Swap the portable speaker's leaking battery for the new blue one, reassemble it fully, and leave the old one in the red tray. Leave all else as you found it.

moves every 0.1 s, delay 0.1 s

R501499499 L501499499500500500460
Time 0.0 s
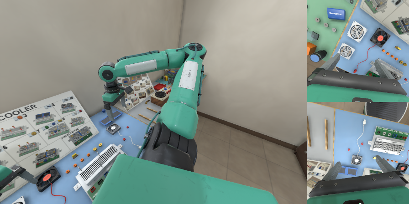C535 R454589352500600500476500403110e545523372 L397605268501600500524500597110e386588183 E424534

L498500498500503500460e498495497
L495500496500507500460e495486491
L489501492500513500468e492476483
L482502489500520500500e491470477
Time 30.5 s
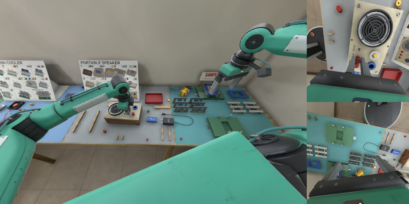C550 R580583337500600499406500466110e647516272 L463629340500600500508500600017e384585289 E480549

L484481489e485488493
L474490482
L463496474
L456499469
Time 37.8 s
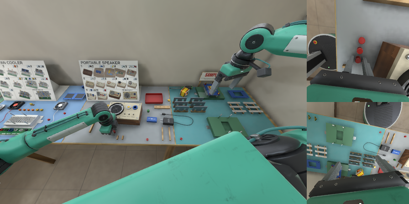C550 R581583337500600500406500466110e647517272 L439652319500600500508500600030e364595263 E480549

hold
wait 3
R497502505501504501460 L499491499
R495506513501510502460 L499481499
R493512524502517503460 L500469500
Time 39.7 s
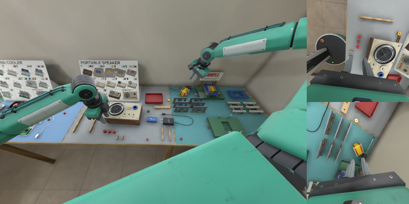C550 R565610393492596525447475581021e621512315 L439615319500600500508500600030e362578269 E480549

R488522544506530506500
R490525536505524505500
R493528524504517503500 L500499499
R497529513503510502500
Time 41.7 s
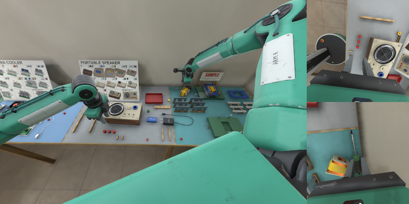C550 R560636416499593536497464593021e596520337 L439615318500600500508500600030e362578269 E480549

R501499499
hold
hold
R500499499
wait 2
R499499499
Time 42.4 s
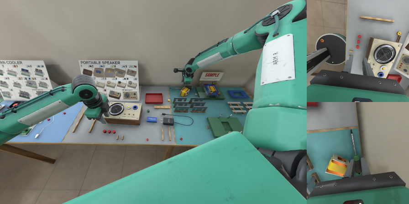C550 R560636416499593536497464593021e597520337 L439615318500600500508500600030e362578269 E480549

R499503499e495505502 L500504499e500502500
R499510499e496512502 L500511499e500509500
R500515499e498518501 L499516499e500516500
R500513499e499517501 L499513499e500515500
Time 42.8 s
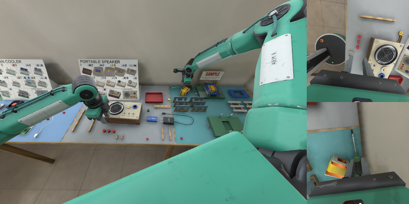C550 R560636416499593536497464593021e596520338 L440615318500600500508500600030e362578269 E480549

R500505499e499510501 L499506499
R499499498e499504501
L500499498
hold
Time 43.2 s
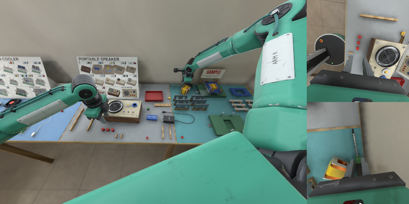C550 R560636416499593536497464593021e596520337 L439614318500600500508500600030e362577269 E480549

hold
hold
R498500499
R497502499
R495503500e497506504
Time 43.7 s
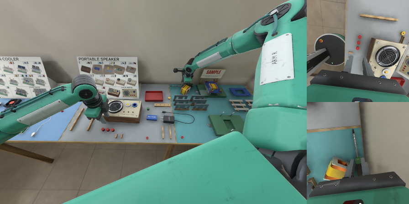C550 R560636416499593536497464593021e595520338 L439614318500600500508500600030e362577269 E480549

R495503500e498507504
R496502499501501500500e498507504
R496503499e499507503
R496503500e499509504
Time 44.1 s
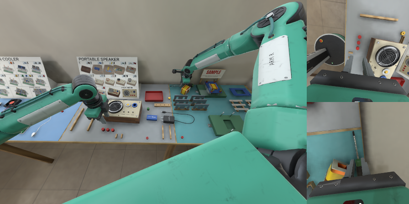C550 R558638416500593536498464593021e595522338 L439615318500600500508500600030e362577269 E480549

R496503500
R497503500500501500500
R496503500
R496503500
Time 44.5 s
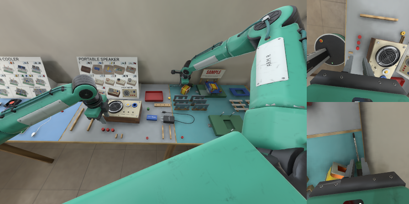C550 R556640417500593536499464593021e594524340 L439615318500600500508500600030e362577269 E480549

R498503500
R499504501
R500504501
R500504501
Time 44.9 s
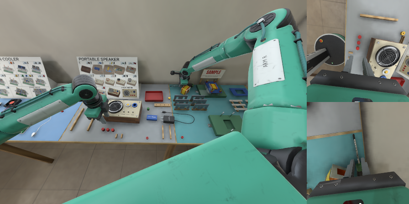C550 R556642418500593536499464593021e593525341 L439615318500600500508500600030e362577269 E480549

R499504500
R499504500
R500503501
R500504501
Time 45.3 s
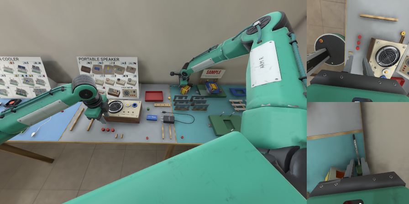C550 R556645418500593536499464593021e592527342 L439615318500600500508500600030e362577269 E480549

R500504501
R499505500e490504505
R499504500e487501505
R499499499e500504501
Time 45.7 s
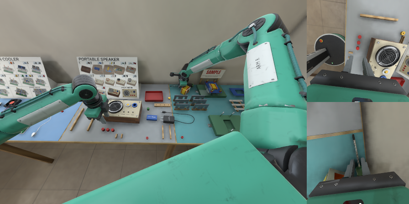C550 R556646419500593536499464593020e590528343 L439615318500600500508500600030e362577269 E480549

R500499499
hold
hold
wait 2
R502498500
